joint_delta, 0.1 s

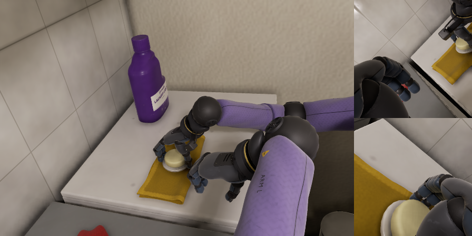R joints 74 24 -45 88 27 -92 48, 685 -197 23, 4 0 -100, 98 -20 4, 72, tips 18 -4 105, 26 84 106, 7 84 106. L joints 116 19 -83 115 59 -92 85, 519 7 151, 17 -2 -99, -97 15 -17, 40, tips 17 -13 105, 26 -68 106, 7 -68 106. Torso joints 206. Camera 413 397 580, 32 -78 -54, -94 -30 -13

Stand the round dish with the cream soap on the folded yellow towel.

R500500500500500500500507t499493498i500509499m500509499 L500500500500500500500501t500500500i500500500m500500500
